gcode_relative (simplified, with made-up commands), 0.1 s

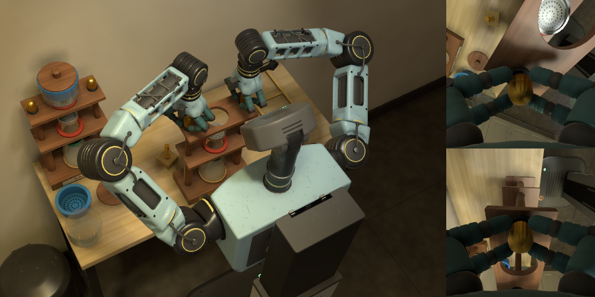R 341 -89 337, 0 0 -100, -100 -3 0, 15, tips 19 -16 109, 19 15 109, -19 16 109, -19 -16 109. L 345 80 338, 0 0 -100, -83 -56 0, 16, tips 19 16 109, 19 -16 109, -19 -16 109, -19 16 109. Camera -500 546 1671, 46 -32 -83, -50 -87 6

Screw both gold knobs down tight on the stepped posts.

T1 G91 G1 X0.5 Y0.0 Z0.3 A0.1 B-0.1 C12.7 S14.8
T2 G91 G1 X0.0 Y0.0 Z0.0 A0.0 B0.0 C12.5 S15.7
